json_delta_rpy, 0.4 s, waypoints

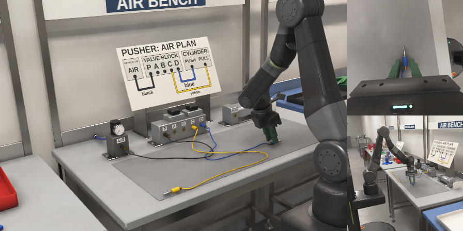R 451 -141 25, -4 -34 -94, -99 11 0, 26. Base. Camera -533 928 583, 80 -51 -30, -55 -83 -5

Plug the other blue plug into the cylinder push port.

{"arm": {"position": {"x": 0.3, "y": 0.6, "z": -11.0}, "rotation": {"roll": -0.1, "pitch": -0.3, "yaw": 0.0}, "grip": 0.00}}
